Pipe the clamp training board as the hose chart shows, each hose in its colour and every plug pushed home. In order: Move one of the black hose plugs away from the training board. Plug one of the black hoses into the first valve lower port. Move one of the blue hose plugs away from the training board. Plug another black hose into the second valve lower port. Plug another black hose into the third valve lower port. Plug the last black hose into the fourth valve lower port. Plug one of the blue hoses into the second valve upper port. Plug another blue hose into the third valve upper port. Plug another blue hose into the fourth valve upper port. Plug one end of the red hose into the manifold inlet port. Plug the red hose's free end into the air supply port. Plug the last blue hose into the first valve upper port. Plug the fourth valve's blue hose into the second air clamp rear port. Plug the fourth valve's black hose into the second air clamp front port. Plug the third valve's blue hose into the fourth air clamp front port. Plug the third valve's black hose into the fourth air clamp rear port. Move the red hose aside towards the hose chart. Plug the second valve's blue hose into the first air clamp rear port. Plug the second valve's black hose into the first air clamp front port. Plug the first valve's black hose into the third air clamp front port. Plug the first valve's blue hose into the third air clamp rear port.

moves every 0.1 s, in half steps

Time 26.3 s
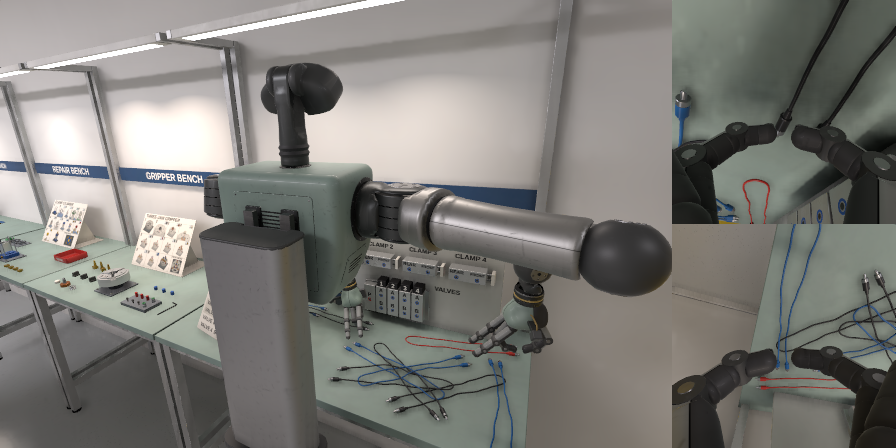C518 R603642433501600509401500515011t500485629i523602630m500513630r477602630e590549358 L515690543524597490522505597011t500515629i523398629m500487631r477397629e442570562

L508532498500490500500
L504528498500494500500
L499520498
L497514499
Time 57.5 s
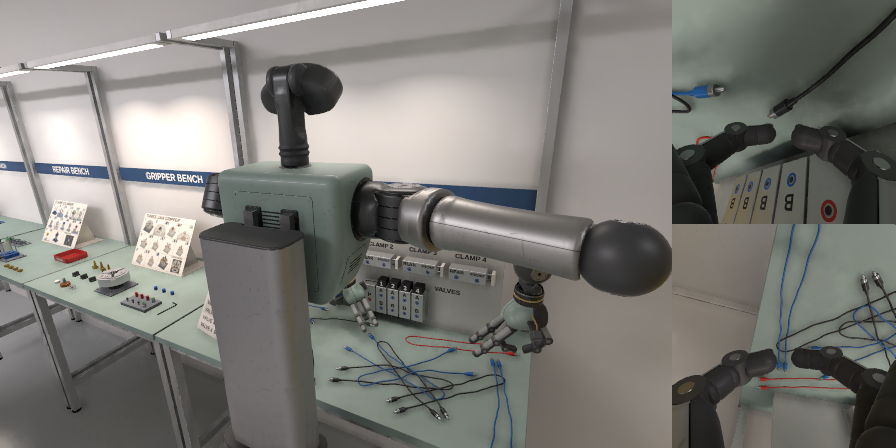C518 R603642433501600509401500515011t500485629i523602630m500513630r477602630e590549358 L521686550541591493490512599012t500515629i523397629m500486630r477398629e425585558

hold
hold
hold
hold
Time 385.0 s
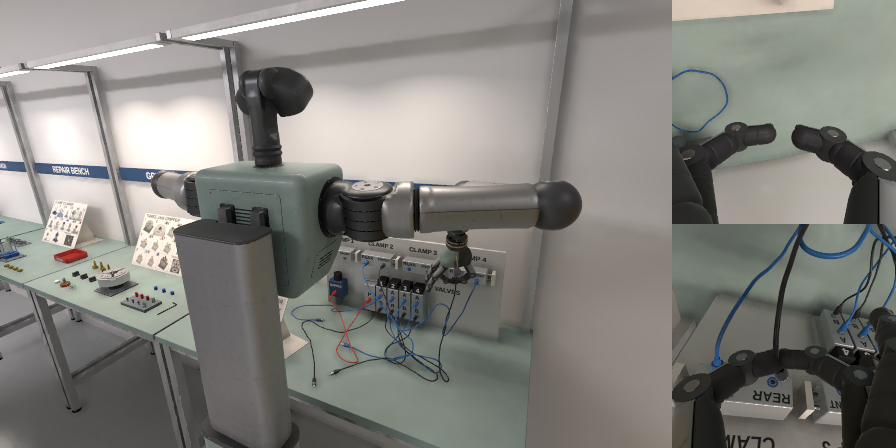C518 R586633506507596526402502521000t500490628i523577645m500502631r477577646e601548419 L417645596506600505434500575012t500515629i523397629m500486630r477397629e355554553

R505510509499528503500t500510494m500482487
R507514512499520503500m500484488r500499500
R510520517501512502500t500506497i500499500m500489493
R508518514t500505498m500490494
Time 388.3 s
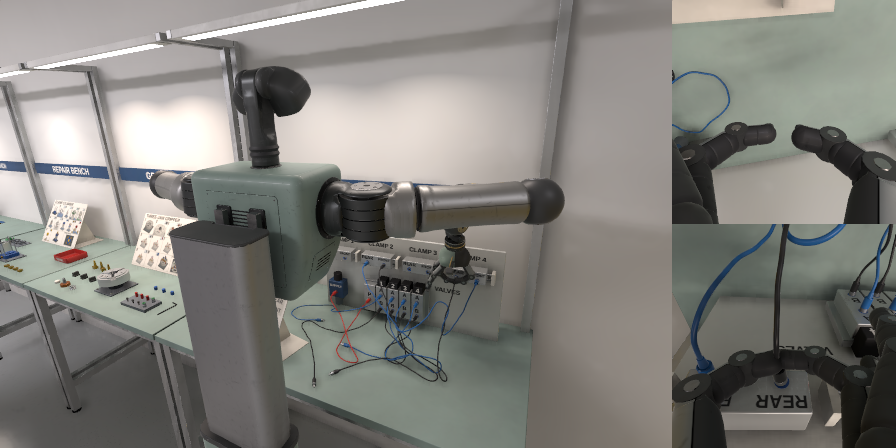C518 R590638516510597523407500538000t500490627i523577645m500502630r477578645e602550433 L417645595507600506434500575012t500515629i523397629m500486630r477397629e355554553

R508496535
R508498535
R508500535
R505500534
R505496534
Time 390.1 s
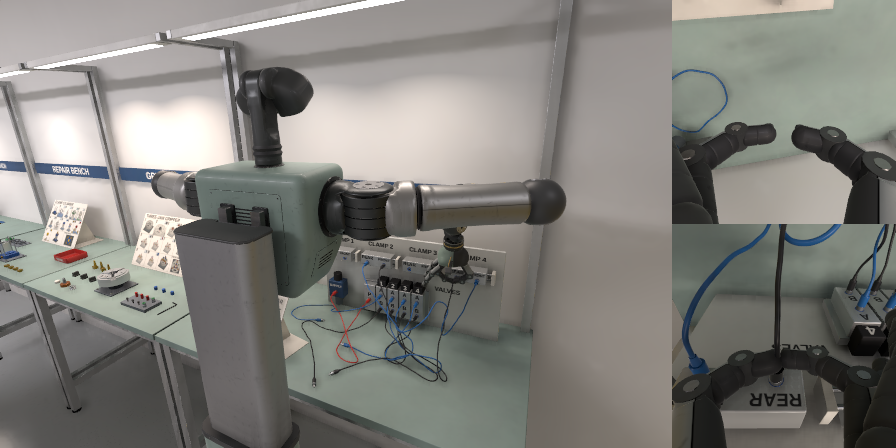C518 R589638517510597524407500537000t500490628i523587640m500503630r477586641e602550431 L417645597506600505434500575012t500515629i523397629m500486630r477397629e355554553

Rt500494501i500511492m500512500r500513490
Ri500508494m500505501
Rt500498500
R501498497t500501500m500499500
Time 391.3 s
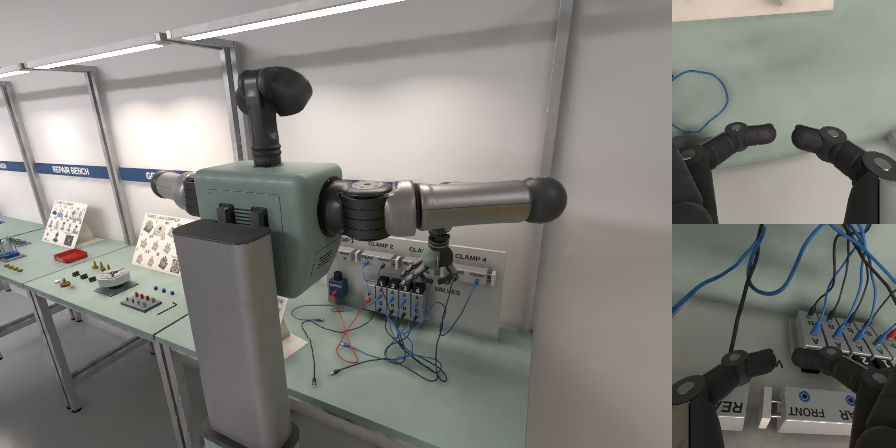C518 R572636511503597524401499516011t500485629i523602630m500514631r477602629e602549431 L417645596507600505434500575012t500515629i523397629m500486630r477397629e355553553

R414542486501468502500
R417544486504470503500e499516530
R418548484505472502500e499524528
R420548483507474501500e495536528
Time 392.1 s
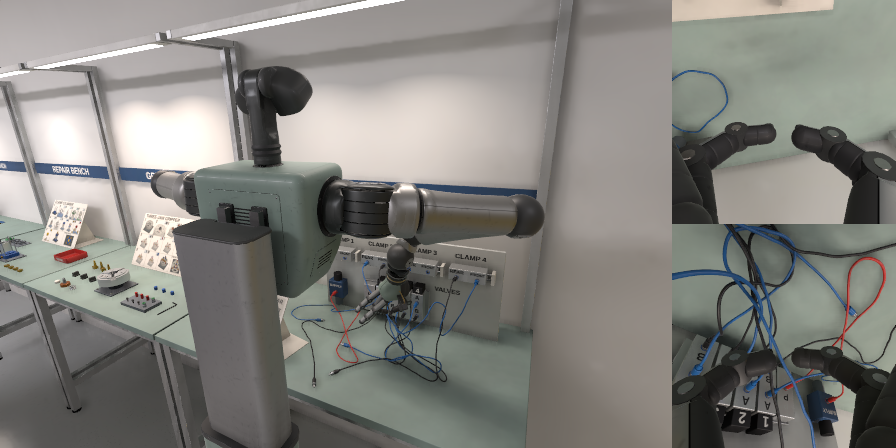C518 R537657506491595529403498476011t500485629i523602629m500514631r477602629e600563446 L417645596507600505434500575012t500515629i523397629m500486630r477397629e355553553

R418548484501472502500
R418546484499472503500
R417546482497472502500
R418544484496472500500e461544570
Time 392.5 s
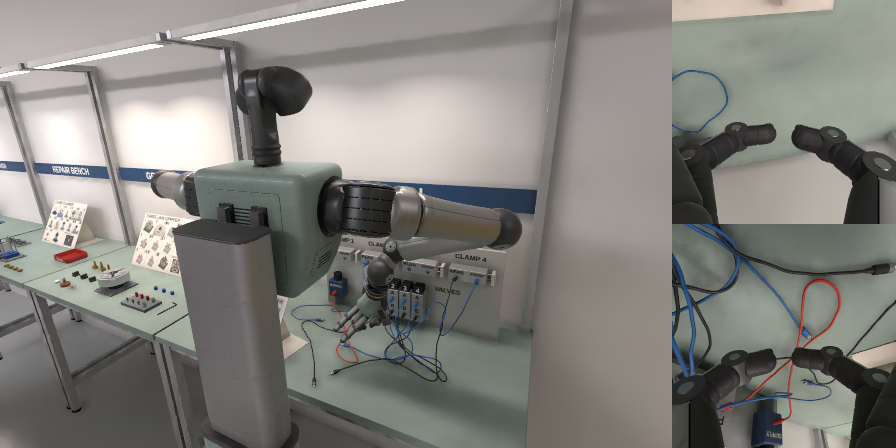C518 R516669503483595525412497453011t500485629i523602629m500514631r477602629e594574458 L417645596507600505434500575012t500515629i523397629m500486630r477397629e355553553

R419544485496472500500e455542571
R421546485496472500500e451544564
R432544485496476500500e453540551
R445540487497480499500
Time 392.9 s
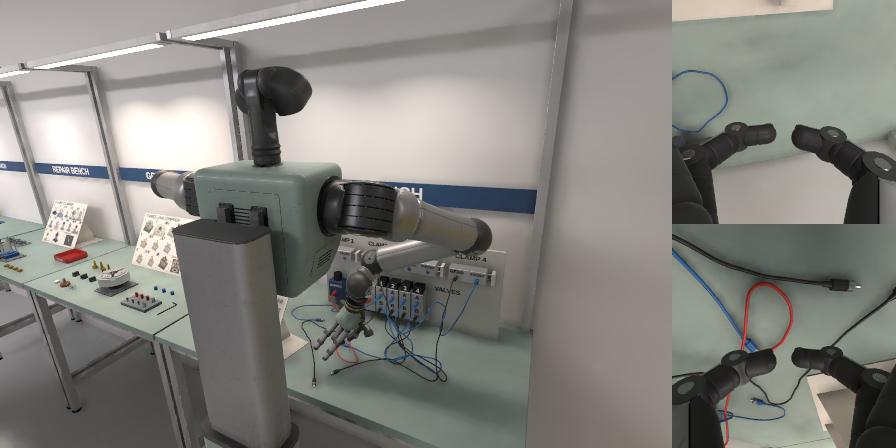C518 R499680500479596517423495436011t500485629i523602629m500514631r477602629e583584472 L417645596507600505434500575012t500515629i523397629m500486630r477397629e355553553

R467534491498488501500
R485530494
R498518497500498500500
R501504497
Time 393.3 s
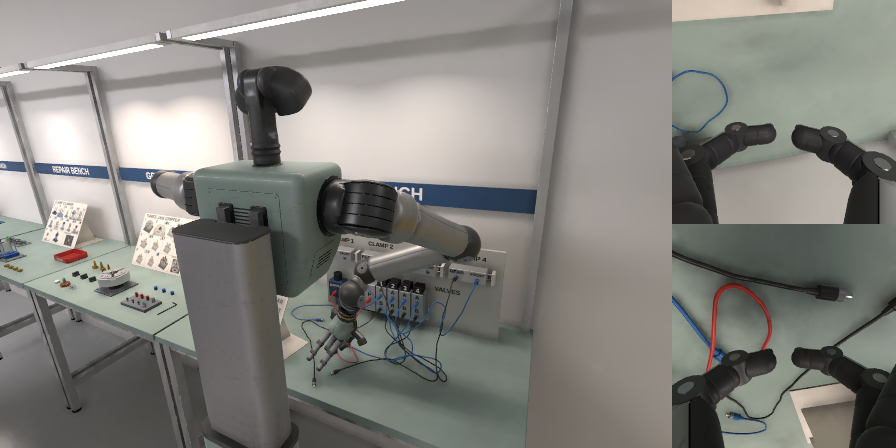C518 R494686499479596515427495432011t500485629i523602629m500514631r477602629e579589474 L417645596507600505434500575012t500515629i523397629m500486630r477397629e355553553

hold
hold
hold
hold
R503500496
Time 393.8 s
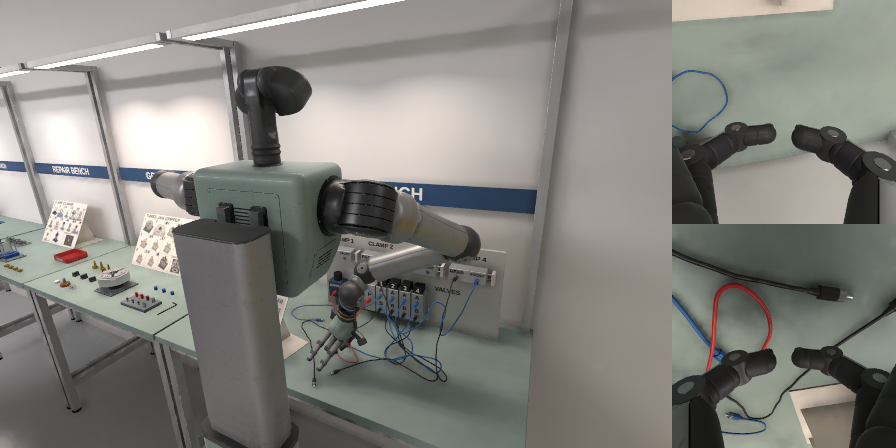C518 R494686499479597515427495432011t500485629i523602629m500514631r477602629e579589474 L417645596507600505434500575012t500515629i523397629m500486630r477397629e355553553

hold
hold
hold
R506508499
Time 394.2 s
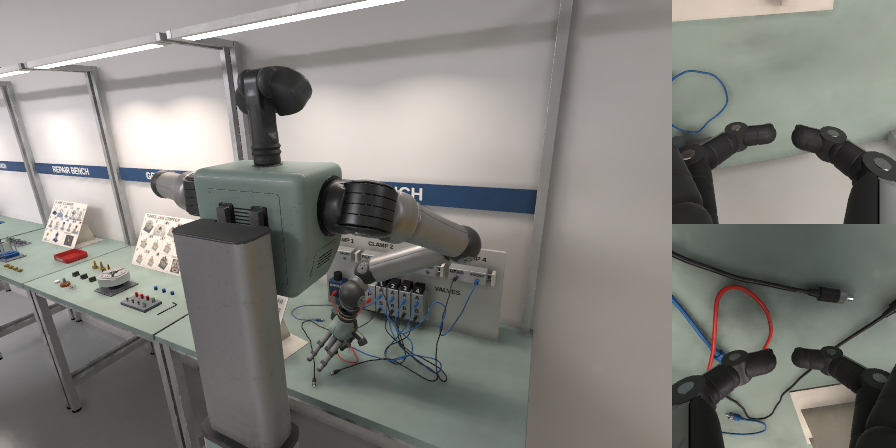C518 R495686499479596515427495432011t500485629i523602629m500514631r477602629e579589474 L417645596507600505434500575012t500515629i523397629m500486630r477397629e355553553

R512516500
R512524498
R508528498
R506526499
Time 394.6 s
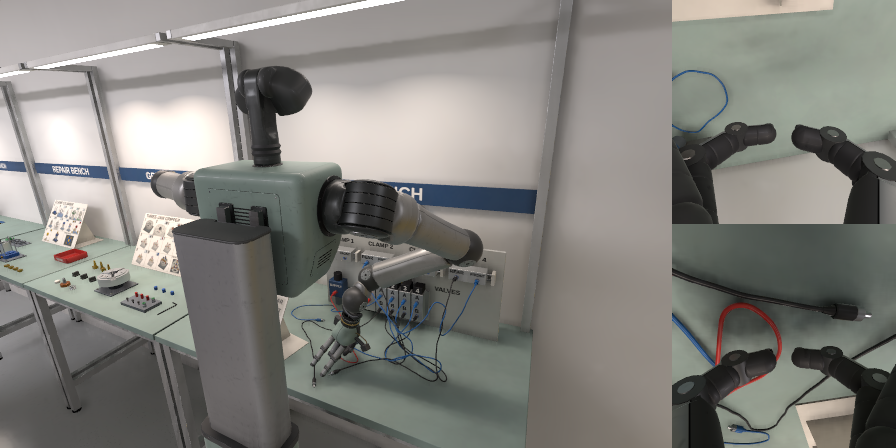C518 R497691499479597515427495432011t500485629i523602629m500514631r477602629e580590472 L417645596507600505434500575012t500515629i523397629m500486630r477397629e355553553

R501518497
R501514497
R501510497
R501506497
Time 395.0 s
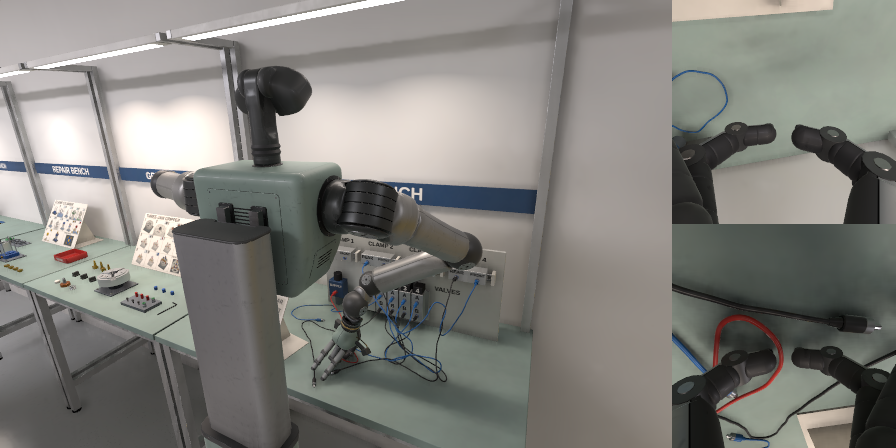C518 R497695499479597515427495432011t500485629i523602629m500514631r477602629e579592471 L417645596507600505434500575012t500515629i523397629m500486630r477397629e355553553

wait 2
Rt500501500m500498500
Rt500504500m500495500
Rm500495500
Rt500504500m500495500
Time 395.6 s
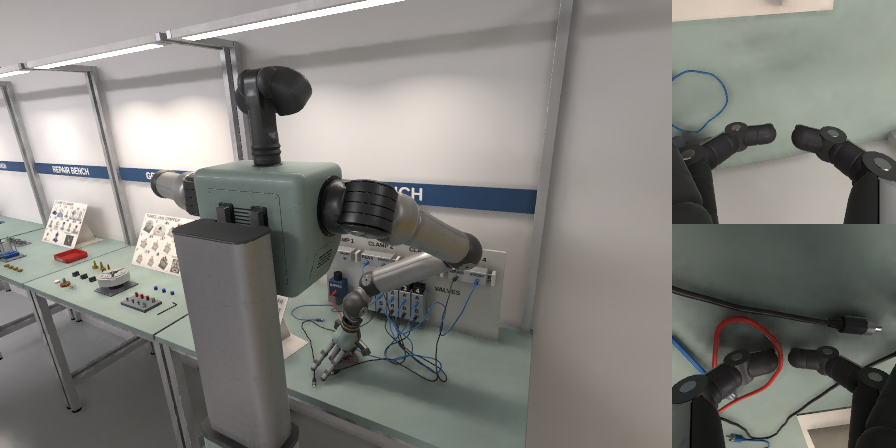C518 R497695499479597515427495432005t500487629i523602629m500510631r477602629e579592471 L417645596507600505434500575012t500515629i523397629m500486630r477397629e355553553

Rt500504500m500495500
Rt500504500m500495500
Rt500504500m500494500
Rt500505499m500494499
Rt500501499m500498498
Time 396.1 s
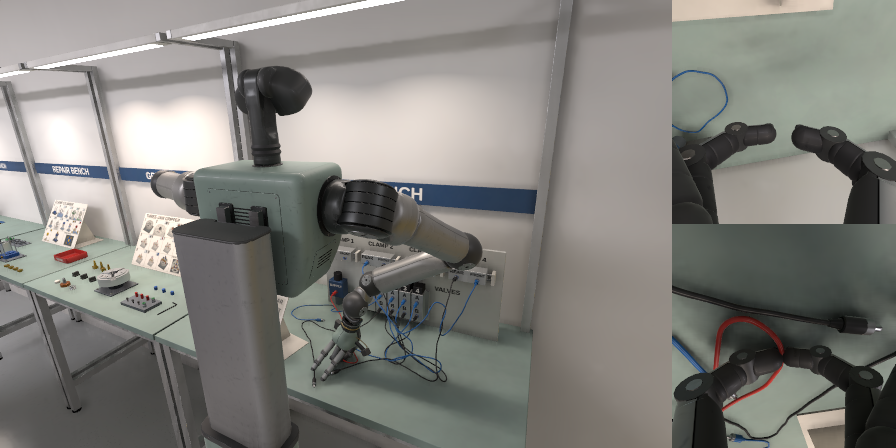C518 R497695499479597515427495432000t500490630i523602629m500506633r477602629e579592471 L417645596507600505434500575012t500515629i523397629m500486630r477397629e355553553

Rt500506496i500499501m500490494r500498502
Rt500511493i500496503m500483488r500496504
Rt500514490i500493505m500478484r500494505
Ri500494505r500494505
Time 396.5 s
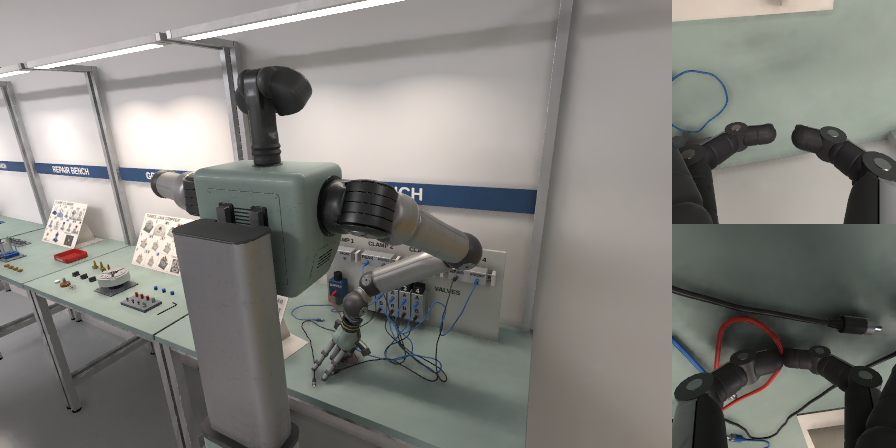C518 R497695499479597515427495432000t500491630i523597634m500505631r477598633e579592471 L417645596507600505434500575012t500515629i523397629m500486630r477397629e355553553

Ri500494505r500494505
Ri500493505r500494505
Rr500493505
Ri500493504r500494504
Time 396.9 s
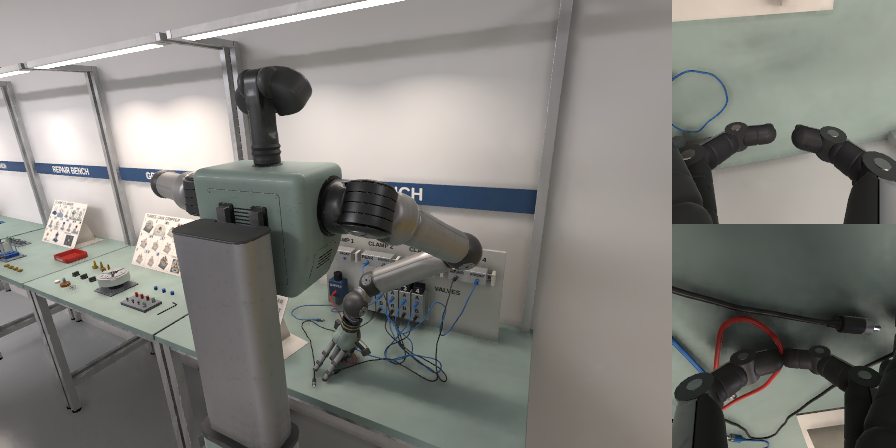C518 R497695499479596515427495432000t500491630i523593637m500505631r477592638e579592471 L417645596507600505434500575012t500515629i523397629m500486630r477397629e355553553

R502498499t500512491i500493504m500480485
R499494498499500503500t500513491i500493504r500496502
R494488497496500505500i500493504r500496502
R489480497491500509500t500512492i500493504m500481487r500495503
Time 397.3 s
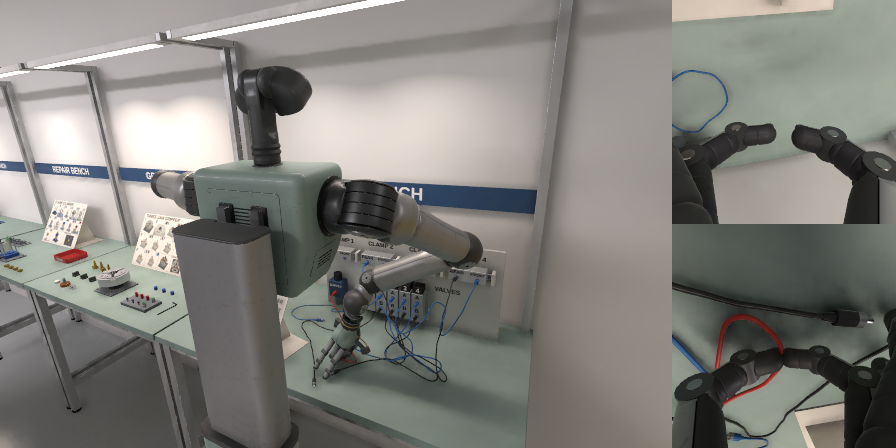C518 R496693499476596513427491432000t500491630i523585641m500505631r477585642e579592471 L417645596507600505434500575012t500515629i523397629m500486630r477397629e355553553

R480476497490500510500t500510493i500493504m500484489r500495503
R467476502490498510500i500493503e488492527
R452480508490496510500r500498501e476496539
R445490517495494507500i500497501m500483488e464504543
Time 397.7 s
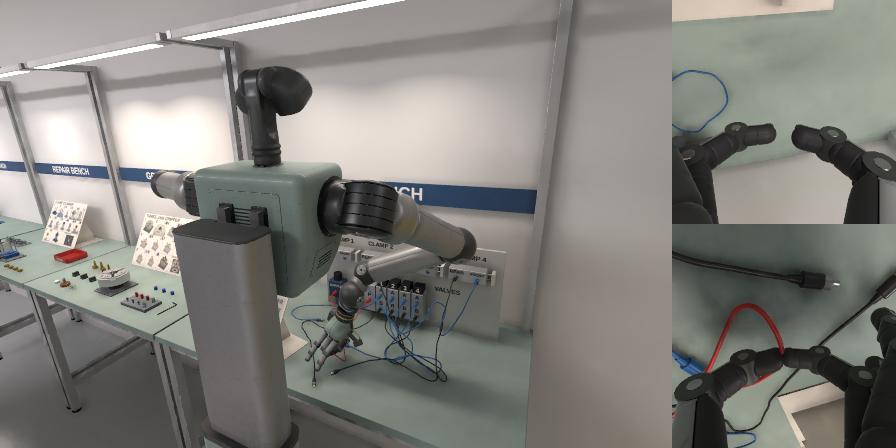C518 R487689500468595505430480432000t500491630i523578645m500505632r477581644e577590476 L417645596507600505434500575012t500515629i523397629m500486630r477397629e355553553

R441500521497494504500t500511493
R442506523498494501500
R446512523500494500500t500511492m500482487r500499500
R456520520
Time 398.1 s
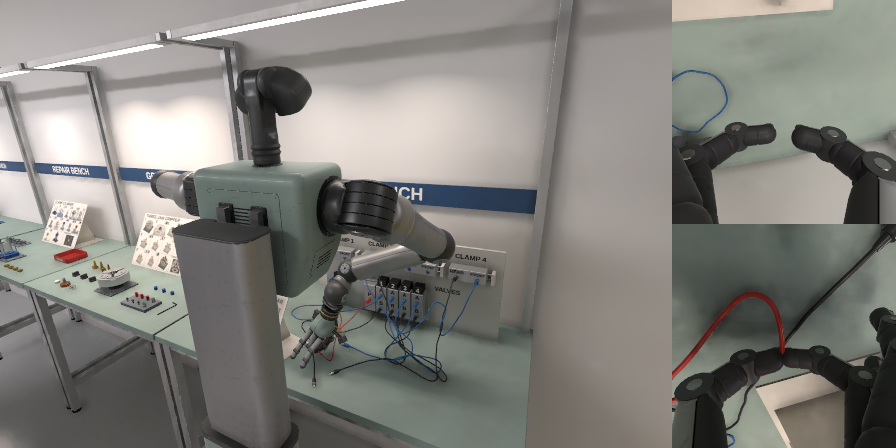C518 R476691506467594503433479429000t500491630i523577645m500505632r477581644e566594485 L417645596507600505434500575012t500515629i523397629m500486630r477397629e355553553

R469526517500498500500t500512492r500499500
R480524513m500481486r500498501
R486518508
R492510502t500508494i500507497m500487490r500504498
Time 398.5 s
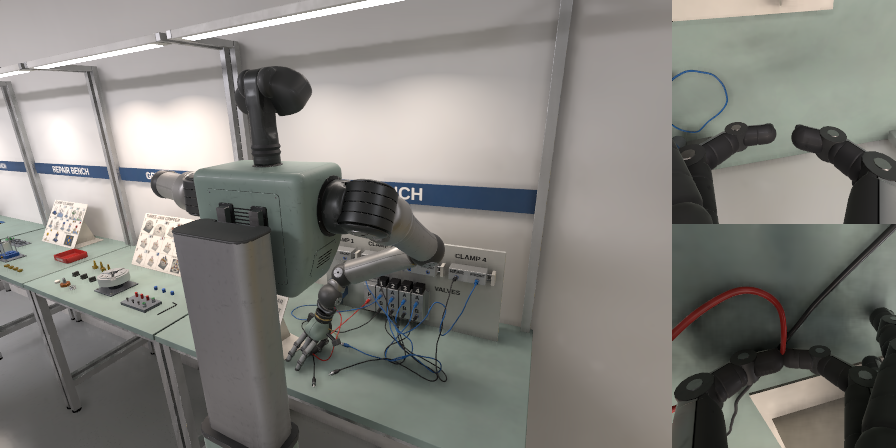C518 R471696509467595502433479428000t500491629i523578645m500505631r477579645e560597488 L417645596507600505434500575012t500515629i523397629m500486630r477397629e355553553

Rt500500498i500514493m500499497r500514492
Rt500495500i500518489m500507500r500518489
Rt500494500m500508500
Rt500494501i500512491m500508500r500511491
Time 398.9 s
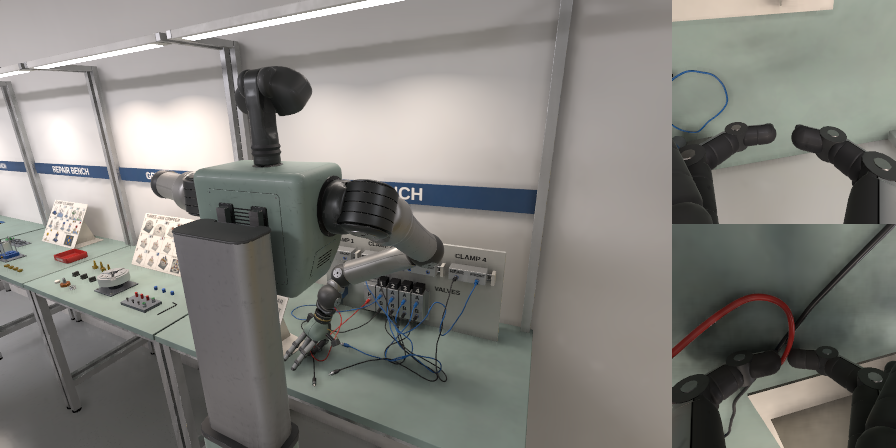C518 R471696509467594502433479428006t500488627i523595635m500512630r477596635e559597488 L417645596507600505434500575012t500515629i523397629m500486630r477397629e355553553

R501502497t500494502i500509493m500506500r500508494
Rt500494503i500505496m500501500
R504498498i500503498
R504484500t500495504
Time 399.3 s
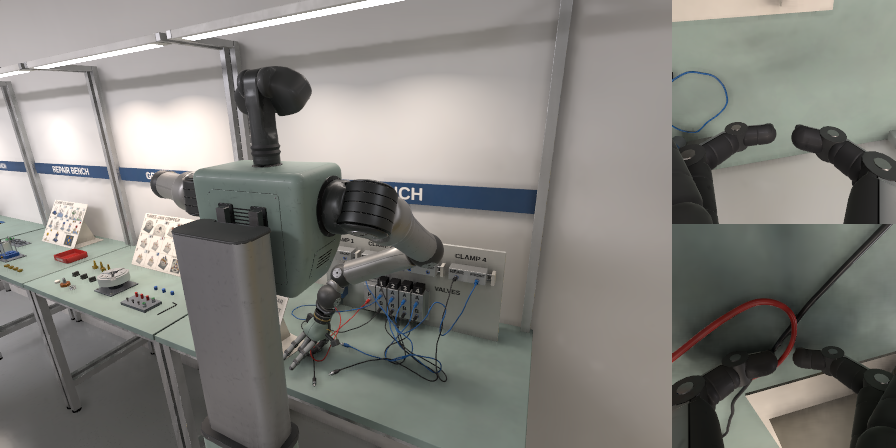C518 R471696509467594502434479428012t500485628i523603629m500514630r477602629e559597488 L417645596507600505434500575012t500515629i523397629m500486630r477397629e355553553

R504468500t500495504
R502454499t500499501
R501450497t500502499
R501468497t500503499
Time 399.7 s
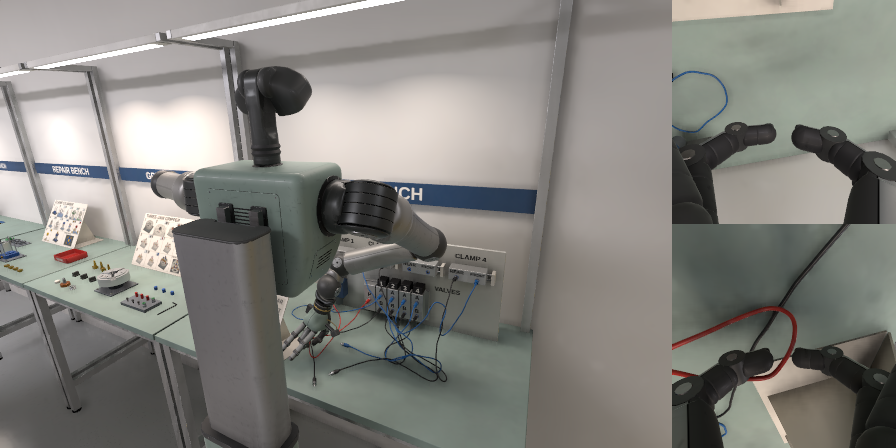C518 R471686509467594503433479428014t500483630i523603629m500514630r477602629e562594489 L417645596507600505434500575012t500515629i523397629m500486630r477397629e355553553

R501488497
hold
hold
hold
R511492499502498499500
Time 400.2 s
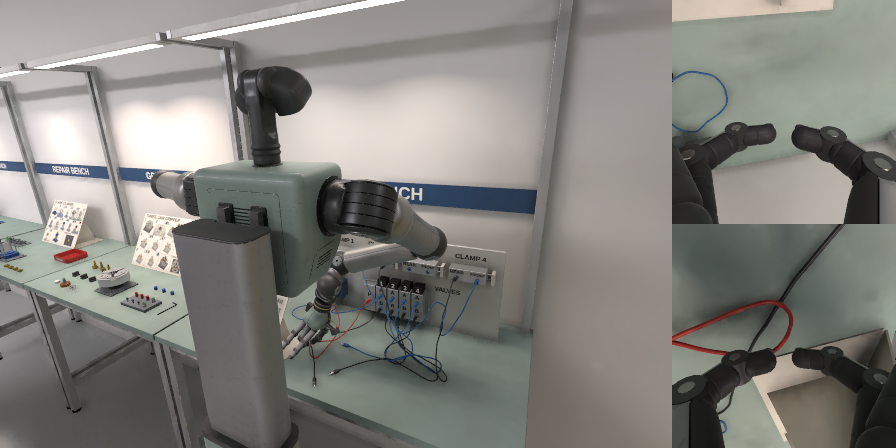C518 R471686509467595502434479428012t500485629i523603629m500514630r477602629e562593489 L417645596507600505434500575012t500515629i523397629m500486630r477397629e355553553

R521484500503496498500
R533478502504494495500
R546474504506492494500e526464502
R562474514510488492500
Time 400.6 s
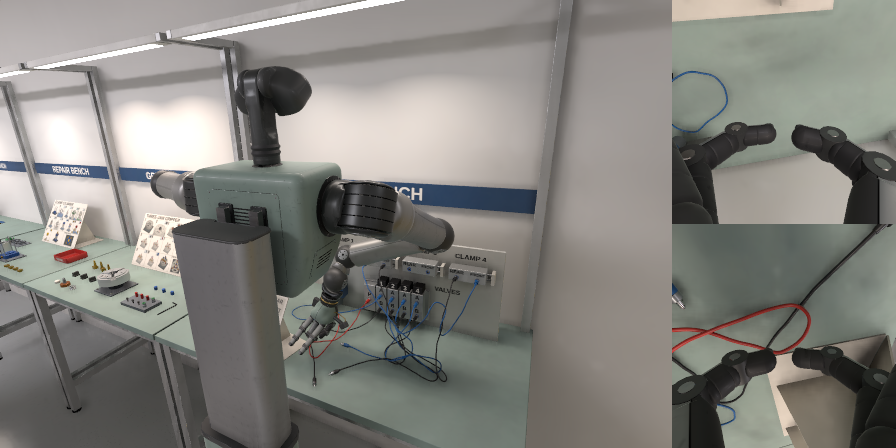C518 R478682510470595504436483425012t500485629i523603629m500514630r477602629e567588489 L417645596507600505434500575012t500515629i523397629m500486630r477397629e355553553

R577482519511484491500
R585496522510482494500
R584510520509480495500
R576520513507482496500
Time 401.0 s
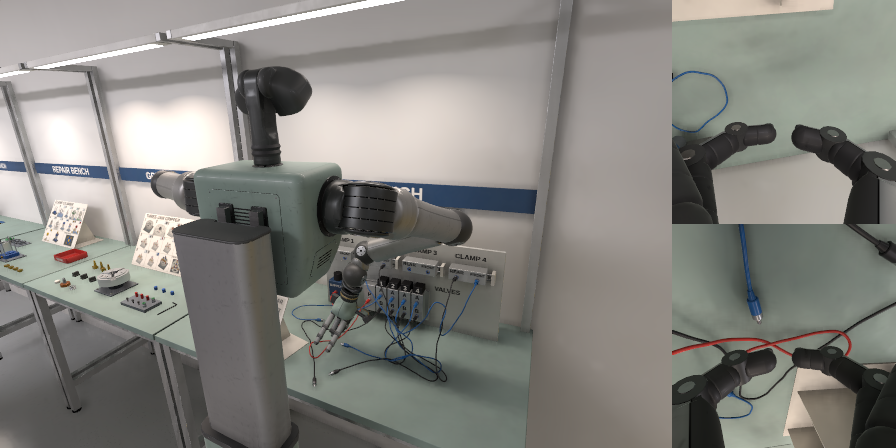C518 R498681516474596508448493415012t500485629i523603629m500514630r477602629e576580484 L417645596507600505434500575012t500515629i523397629m500486630r477397629e355553553

R560524506504488498500
R532528500502494499500
R511528499
R502516499
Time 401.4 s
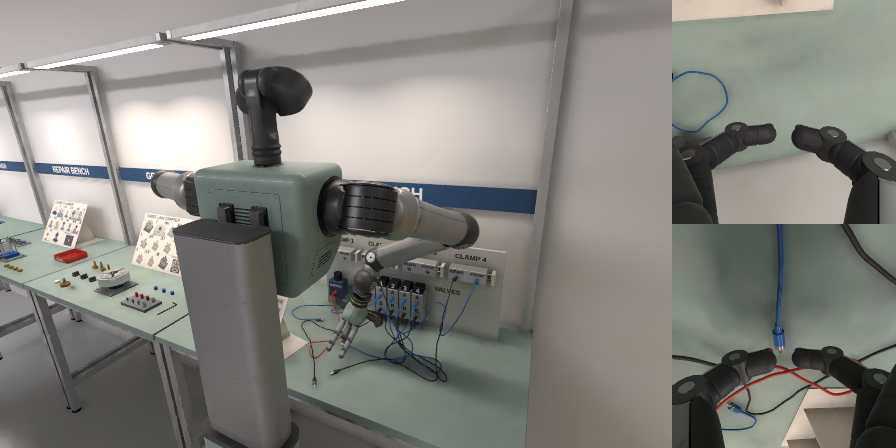C518 R504687516474596508452494413012t500485629i523603629m500514630r477602629e579581480 L417645596507600505434500575012t500515629i523397629m500486630r477397629e355553553

R501504497
hold
hold
R500508500
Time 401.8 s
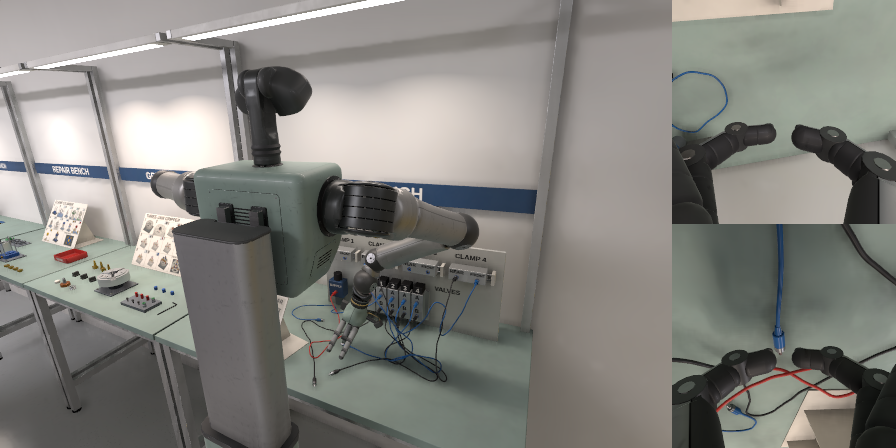C518 R504687516475596508451494413012t500485629i523603629m500514630r477602629e579582479 L417645596507600505434500575012t500515629i523397629m500486630r477397629e355553553

R498520501500502500500
R496530500500504500500
R497532499
R499526498
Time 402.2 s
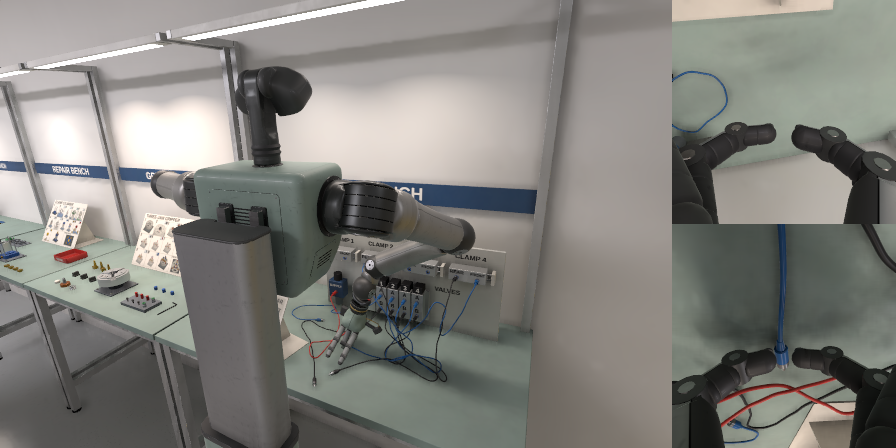C518 R503694517475596508450494414012t500485629i523603629m500514630r477602629e577585480 L417645596507600505434500575012t500515629i523397629m500486630r477397629e355553553

R501520497e492504507
R501514497e492504507
R502510499
R500508496
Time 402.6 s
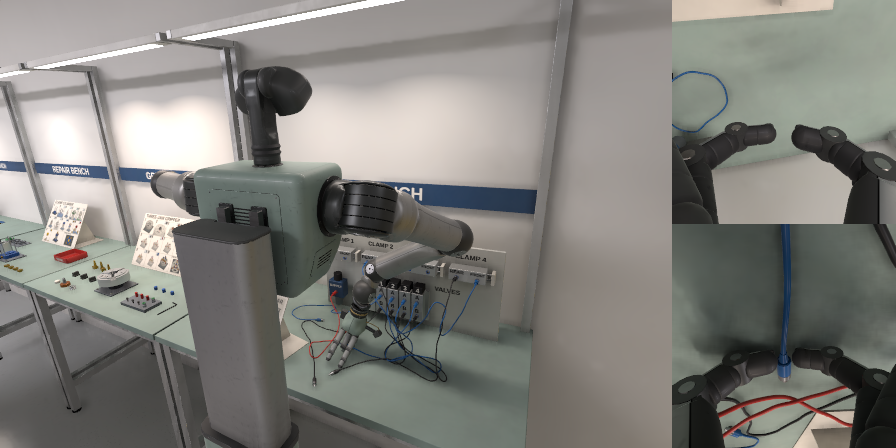C518 R503697517475596509450495414010t500486628i523603629m500514630r477602629e576586480 L417645596507600505434500575012t500515629i523397629m500486630r477397629e355553553

R502506495
Rt500501501m500497500
Rt500502501m500495500
hold
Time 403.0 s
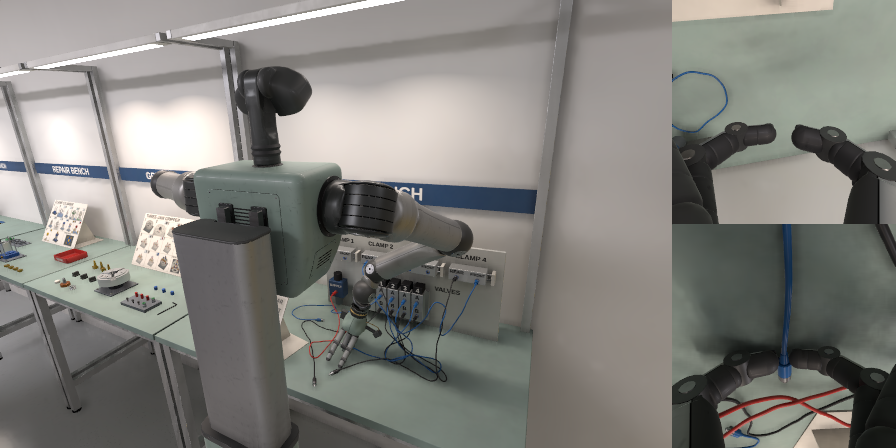C518 R503697518475596509450495414006t500487627i523603629m500511630r477602629e576587480 L417645596507600505434500575012t500515629i523397629m500486630r477397629e355553553

Rt500502502m500496501
Rt500498501m500500501
Rt500503499i500498502m500493496r500497502
Rt500508496i500495504m500486491r500494505
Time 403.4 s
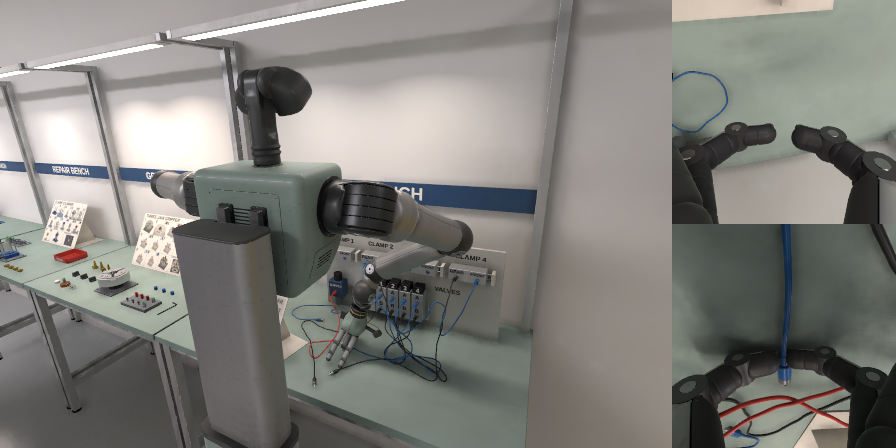C518 R503697518475596509450495414002t500488627i523602630m500507629r477601631e576587480 L417645596507600505434500575012t500515629i523397629m500486630r477397629e355553553

Rt500511494i500493506m500482488r500494505
Rm500485491r500494505
Rt500509496r500494505
Ri500493505m500487492r500493505
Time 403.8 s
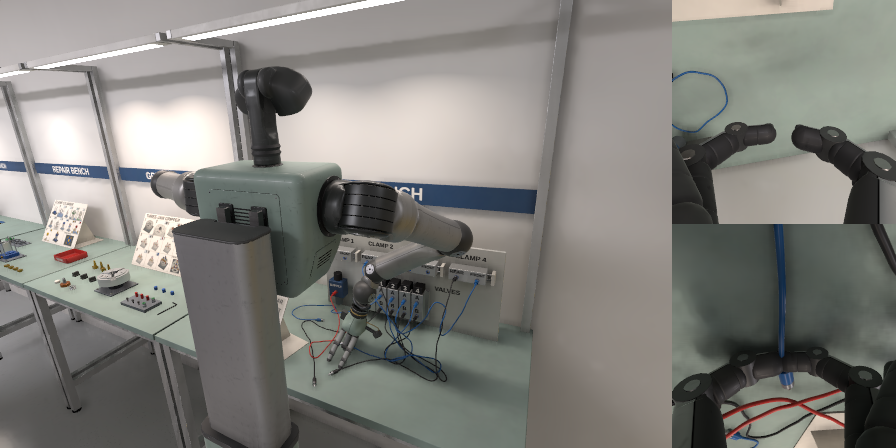C518 R503697517475596508450494414000t500491626i523601631m500503627r477594636e576587480 L417645596507600505434500575012t500515629i523397629m500486630r477397629e355553553

R501502497502500499500i500493506m500486492r500493504
Rt500509496r500493504
Ri500494505m500485491r500493504
Rt500510495i500492506r500493504
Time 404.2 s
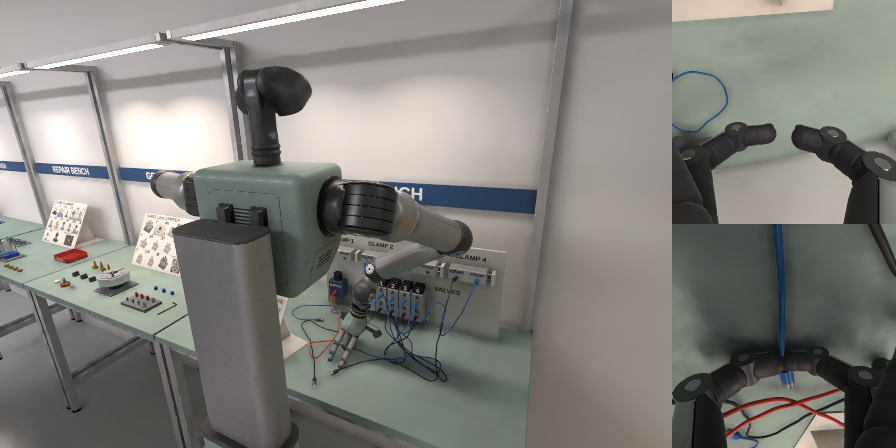C518 R503697517475596508450494414000t500492626i523600632m500503628r477586641e576587480 L417645596507600505434500575012t500515629i523397629m500486630r477397629e355553553

Ri500491507r500493504
Ri500490508r500494503
Rm500484489
hold
hold
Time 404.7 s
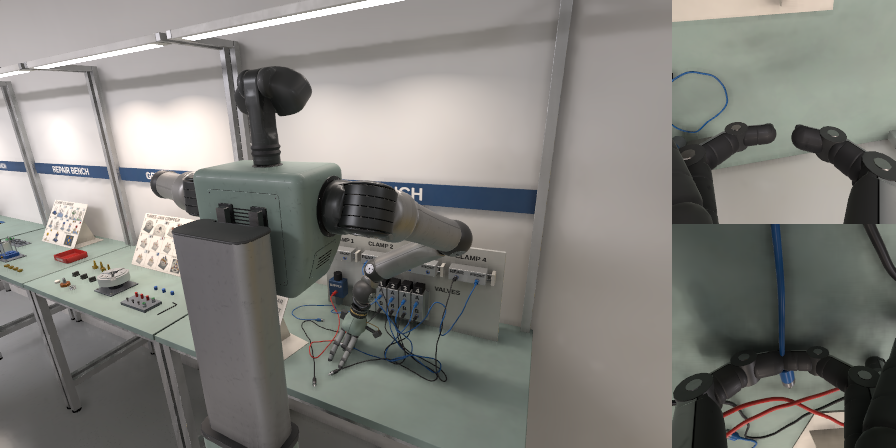C518 R503697517474596507450492414000t500492627i523598634m500504628r477581644e576587480 L417645596507600505434500575012t500515629i523397629m500486630r477397629e355553553

Rr500496502
hold
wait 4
R503492501
R503476501
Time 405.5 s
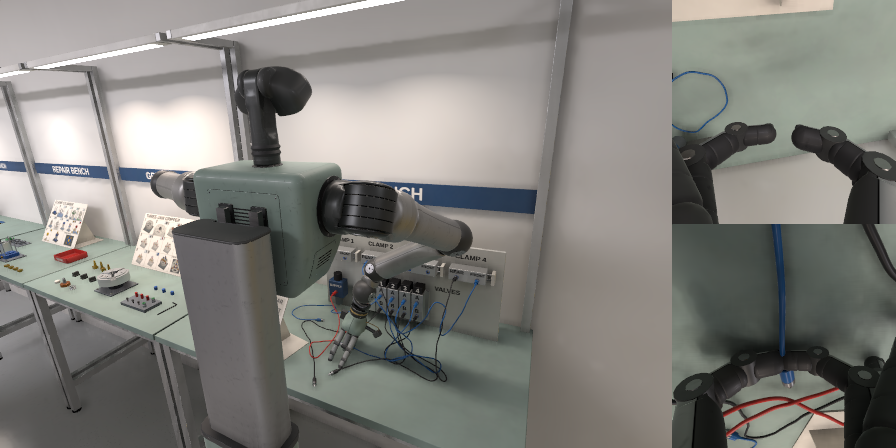C518 R503696517474596507450493414000t500492627i523596635m500504629r477580644e576586480 L417645596507600505434500575012t500515629i523397629m500486630r477397629e355553553

R499460503503506498500
R493448504502512499500t500507497i500496502m500488493
R482442512502520499500t500504499i500498501m500493497r500498500
R475440521502530499500i500498501r500499500
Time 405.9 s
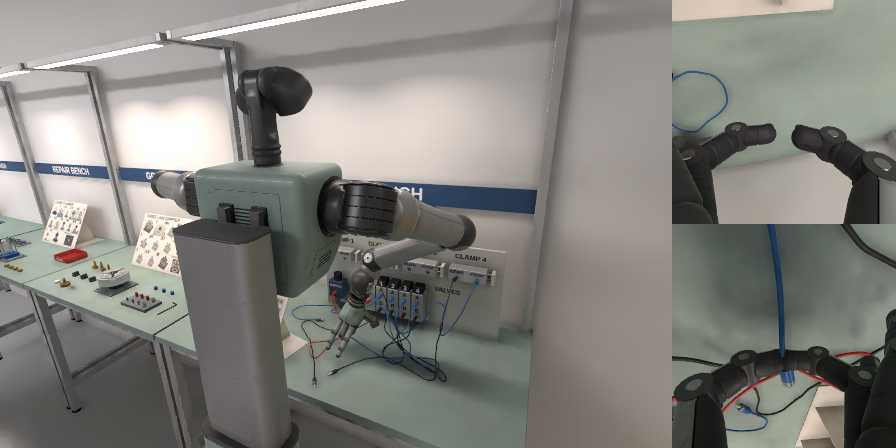C518 R501686519476596511442494419000t500492628i523588641m500504629r477577646e578582481 L417645596507600505434500575012t500515629i523397629m500486630r477397629e355553553

R472444524502534499500i500496502
R473450526499536498500t500506497m500491495e481484531
R473454526499536498500t500507496i500496502m500489493r500501500e475484537
R475456530502534499500t500508495i500496502m500488492
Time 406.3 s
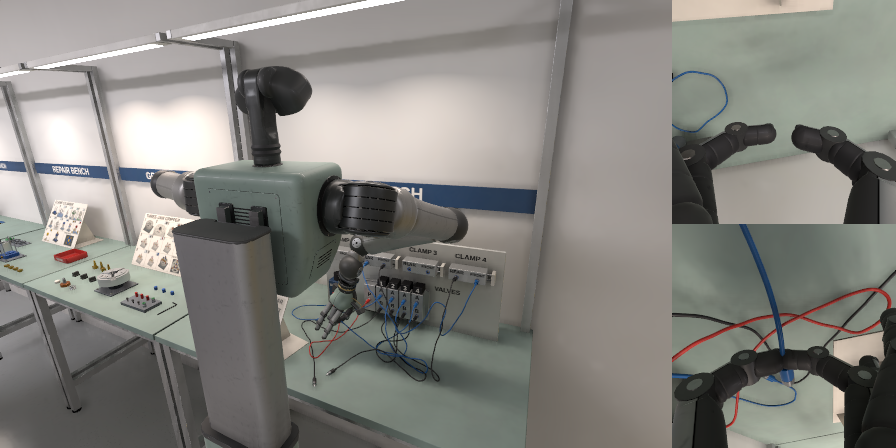C518 R495675525481597517423495437000t500492628i523584642m500504630r477577645e574579487 L417645596507600505434500575012t500515629i523397629m500486630r477397629e355553553

R479456532500536500500t500509494i500496502m500486490
R484454536500536500500t500506497i500496502m500491494r500499500
R487456542499536498500t500505497i500497501m500492495
R489456547497536499500
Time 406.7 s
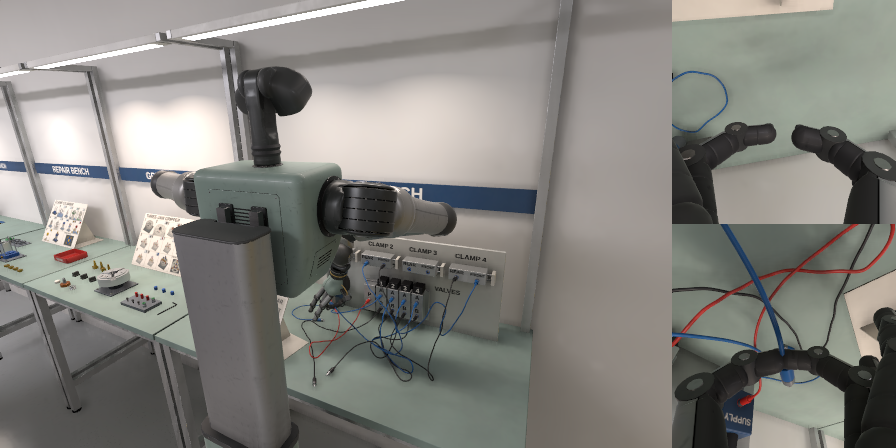C518 R492665534486597521408495460000t500492628i523580645m500504630r477577646e568576494 L417645596507600505434500575012t500515629i523397629m500486630r477397629e355553553

R493456550498534501500i500498501r500501500
R496458550500534500500e470468533
R492458548501534497500e459454541
R488454545501536497500e456432545
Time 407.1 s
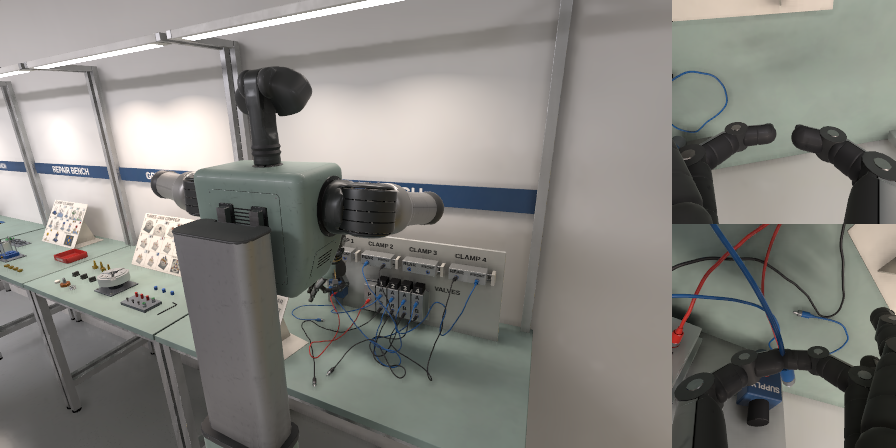C518 R490656546492597523401495486000t500492628i523578645m500504630r477578645e560569502 L417645596507600505434500575012t500515629i523397629m500486630r477397629e355553553

R486456540501536497500e453426542
R482454537501536497500m500491495e446424539
R481454536501536497500m500492495e441426535
R483456535501534497500e436428529
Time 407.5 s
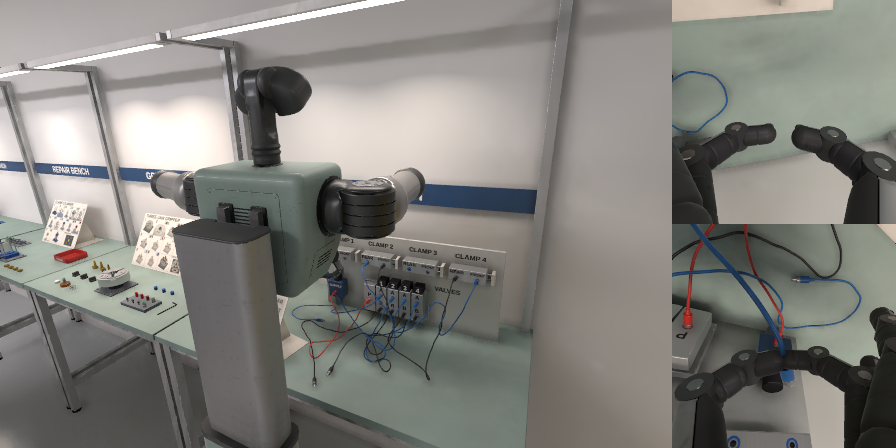C518 R486646555500597525401497513000t500492628i523578645m500504630r477578645e549553510 L417645596507600505434500575012t500515629i523397629m500486630r477397629e355553553

R483456535501534497500e433438523
R483458535501534497500e439460518
R483464532501532497500e442472514
R489474529501526497500e442470511
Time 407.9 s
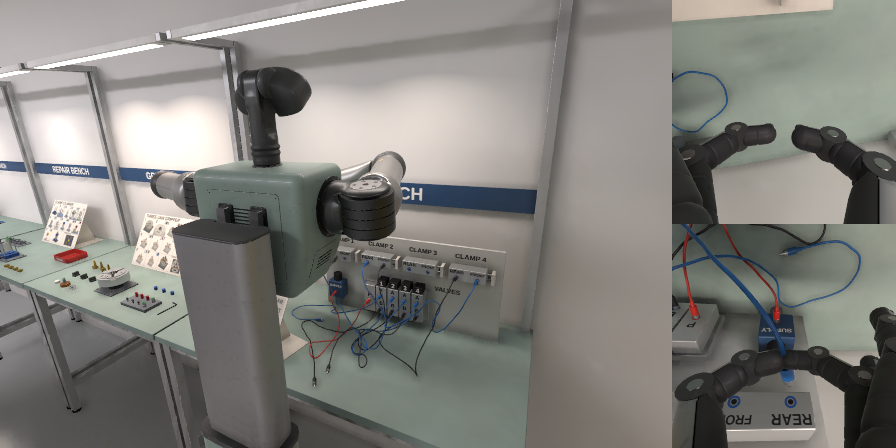C518 R482637563509597524408499538000t500492628i523578645m500504630r477578645e536542514 L417645596507600505434500575012t500515629i523397629m500486630r477397629e355553553

R500494525501516497500
R505506522
R506508510500502500500
hold
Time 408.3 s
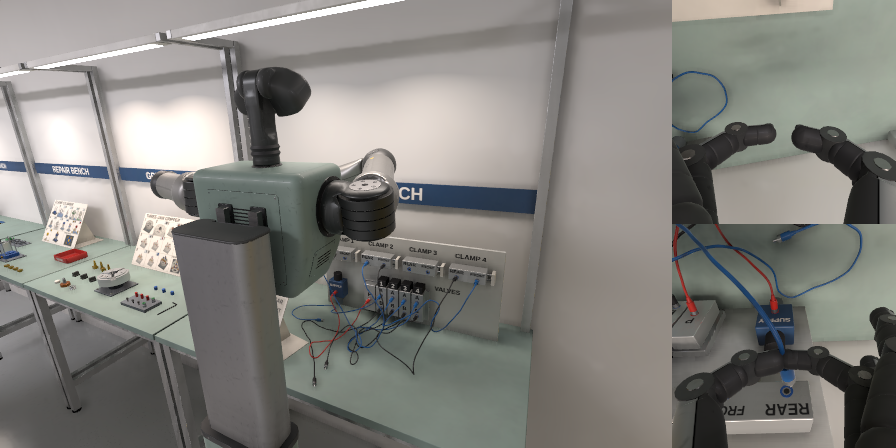C518 R482638568512597523411500545000t500492628i523578645m500504630r477578645e531541515 L417645596507600505434500575012t500515629i523397629m500486630r477397629e355553553

hold
hold
hold
hold
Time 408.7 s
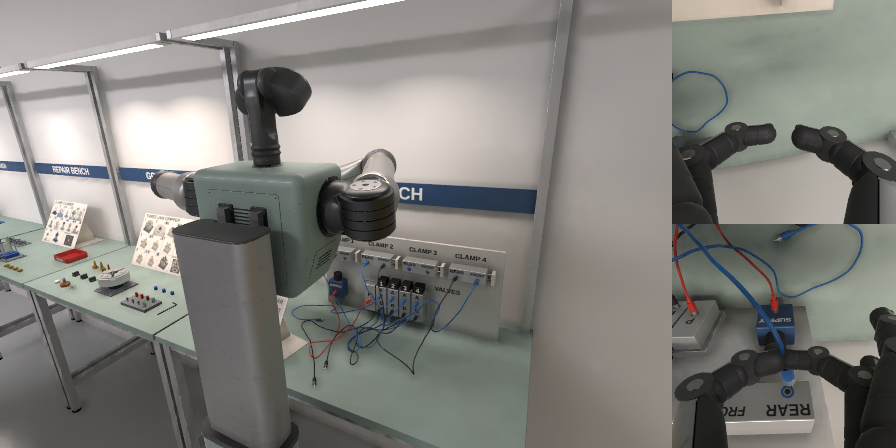C518 R483638568512597523411500545000t500492628i523578645m500504630r477578645e531541515 L417645596507600505434500575012t500515629i523397629m500486630r477397629e355553553

hold
R506498503
R511500508
R511500508
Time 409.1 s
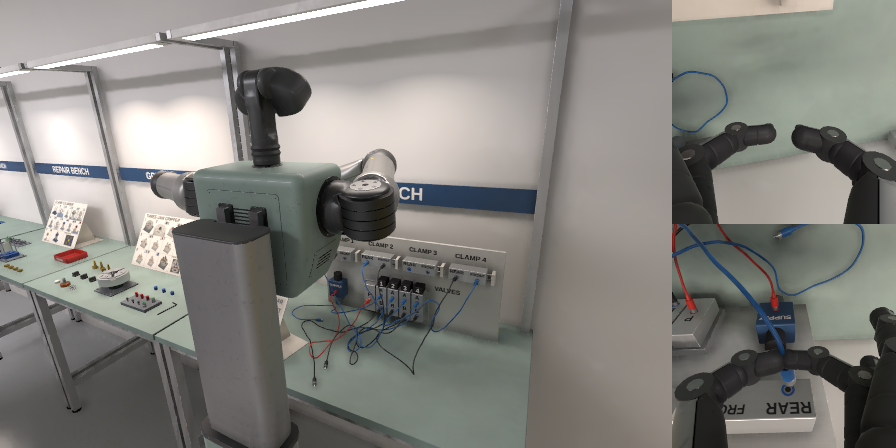C518 R484638569512597523411500545000t500492628i523578645m500504630r477578645e531541515 L417645596507600505434500575012t500515629i523397629m500486630r477397629e355553553

R511500508
R509502509
R509504509
R508502510
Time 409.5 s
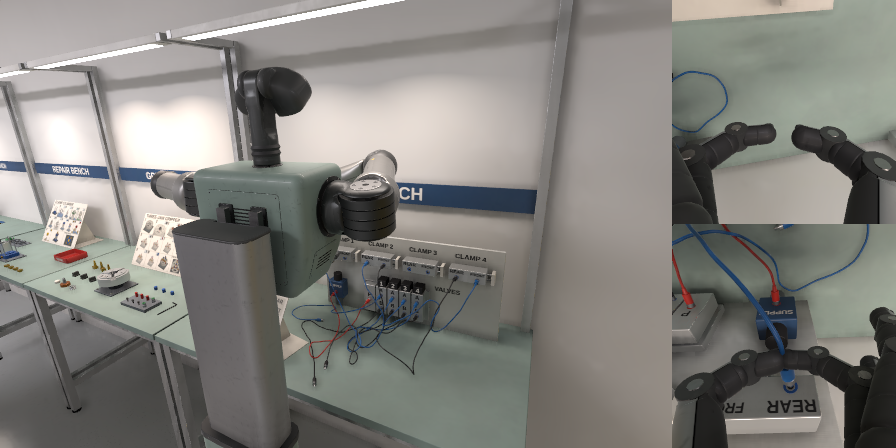C518 R486639572512597523411500545000t500492628i523578645m500504630r477578645e531542515 L417645596507600505434500575012t500515629i523397629m500486630r477397629e355553553

R508498510
hold
R504498503t500506497m500490494
R504498503t500507496m500488493
